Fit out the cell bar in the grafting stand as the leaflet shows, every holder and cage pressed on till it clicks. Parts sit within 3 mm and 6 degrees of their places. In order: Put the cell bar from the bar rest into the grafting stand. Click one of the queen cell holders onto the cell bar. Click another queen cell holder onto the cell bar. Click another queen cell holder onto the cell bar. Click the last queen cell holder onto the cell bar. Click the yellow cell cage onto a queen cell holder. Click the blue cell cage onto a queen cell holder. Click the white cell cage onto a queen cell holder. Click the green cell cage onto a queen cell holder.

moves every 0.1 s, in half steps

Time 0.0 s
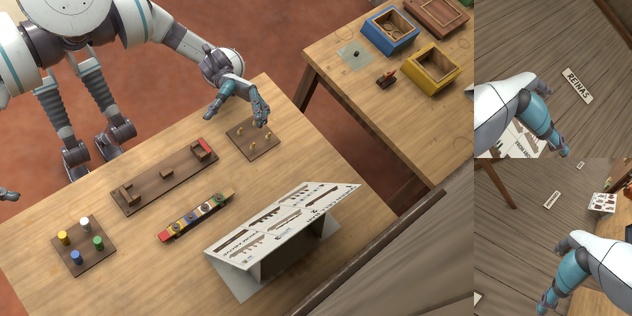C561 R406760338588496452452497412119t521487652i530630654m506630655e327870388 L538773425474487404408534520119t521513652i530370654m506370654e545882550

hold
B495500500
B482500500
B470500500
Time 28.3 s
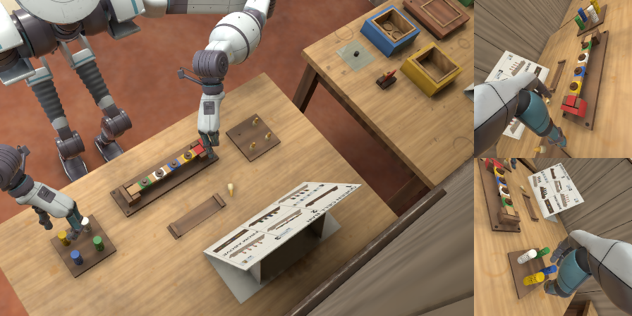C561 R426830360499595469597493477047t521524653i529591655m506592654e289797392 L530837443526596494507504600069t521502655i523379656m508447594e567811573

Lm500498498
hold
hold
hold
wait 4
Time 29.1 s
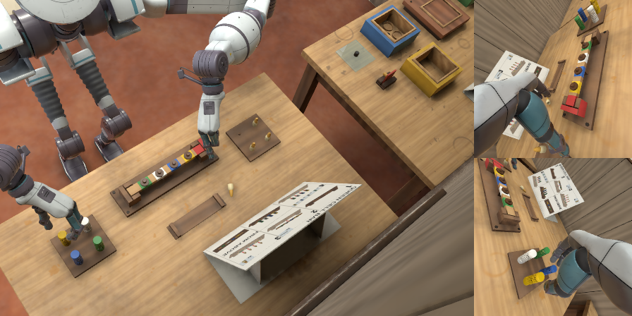C561 R426830360499595469597493477047t521524653i529591655m506592654e289797392 L530837443526596494507504600082t522513652i522376655m508445593e567811573

L503490494500494497500t500495501i499500500
L504482487501486496500t500490502i500504500
L507480474501474493500t500488501i500507500
L511482464502462489500t500488501i500509500
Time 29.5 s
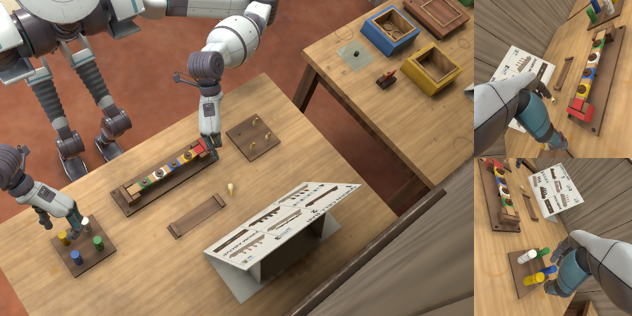C561 R426830360499595469597493477047t521524653i529591655m506592654e289797392 L532834439530595499492504600068t522503653i522383655m508445593e568811565

L514488456505456486500t500489500i500509500
L516492450505452483500t499489500i499510500
L515496448506450484500t500489500i500510500e499496368
L515498448506448484500t500489500i500510500e490486366
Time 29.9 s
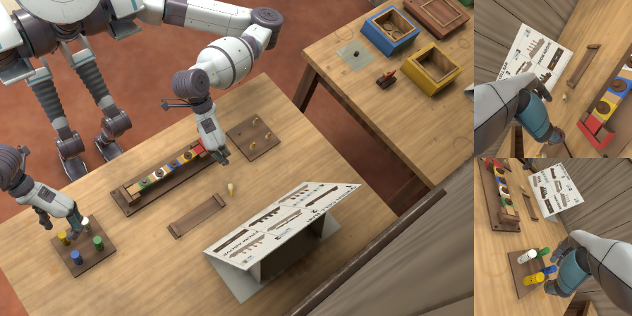C561 R426830360499595469597493477047t521524653i529591655m506592654e289797392 L535832430537592515458502591049t522489653i521395655m508445593e569812540

L516502450509448484500t500490500i500510500e488468377
L516504450511452485500t500491500i500510500e484444390
L515502454509458487500t500491500i501511500e481410409
L513504463509464490500t500491500i500506500e480394430
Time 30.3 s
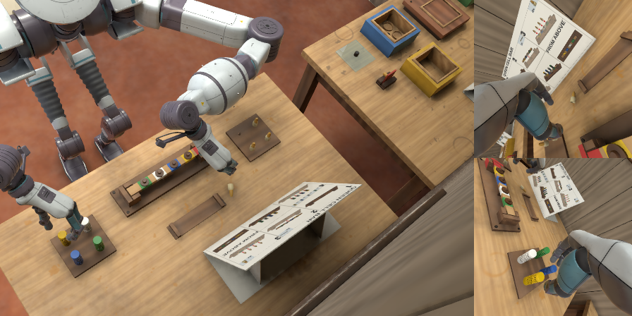C561 R426830360499595469597493477047t521524653i529591655m506592654e289797392 L539833420536587534429501571031t522478653i522408655m508445593e566800517

L514504467508466491500t500492500i501506500e475390439
Re500500500 L517508461510462493500t500500499i500505499m500500499e460386428
L521510454512456492500t500496499i501510499m500500497e445386412
L522512450512452492500t500499500i500502500m501500500e434400404
